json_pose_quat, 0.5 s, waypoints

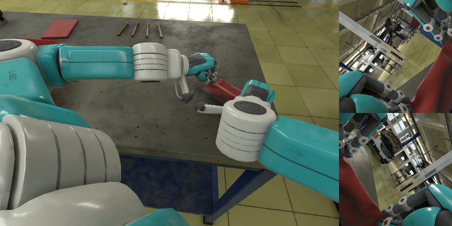R 366 159 946, 48 17 -86, 81 29 51, 0, tips 11 25 83, 15 34 83, 1 33 83, -8 28 81, -17 30 73. L 357 251 946, 50 -9 -86, -85 15 -51, 0, tips 11 -27 82, 15 -36 84, 3 -36 83, -8 -29 81, -18 -30 72. Camera 92 63 1206, 39 50 -77, 79 -61 0
{"right": {"position": [0.366, 0.159, 0.946], "rotation": [0.151, 0.554, 0.790, 0.216], "gripper": 0.000, "thumb": [0.011, 0.025, 0.083], "index": [0.015, 0.034, 0.083], "middle": [0.001, 0.033, 0.083], "ring": [-0.008, 0.028, 0.081], "little": [-0.017, 0.030, 0.073]}, "left": {"position": [0.357, 0.251, 0.946], "rotation": [0.169, -0.619, 0.740, -0.204], "gripper": 0.000, "thumb": [0.011, -0.027, 0.082], "index": [0.015, -0.036, 0.084], "middle": [0.003, -0.036, 0.083], "ring": [-0.008, -0.029, 0.081], "little": [-0.018, -0.030, 0.072]}}

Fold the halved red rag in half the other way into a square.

{"right": {"position": [0.319, 0.155, 0.901], "rotation": [0.043, 0.577, 0.806, 0.126], "thumb": [0.014, 0.053, 0.068], "index": [0.012, 0.016, 0.074], "middle": [0.003, 0.027, 0.079], "ring": [-0.008, 0.028, 0.080]}, "left": {"position": [0.311, 0.246, 0.902], "rotation": [0.056, -0.643, 0.754, -0.122], "thumb": [0.014, -0.052, 0.068], "index": [0.012, -0.018, 0.076], "middle": [0.003, -0.028, 0.079]}}
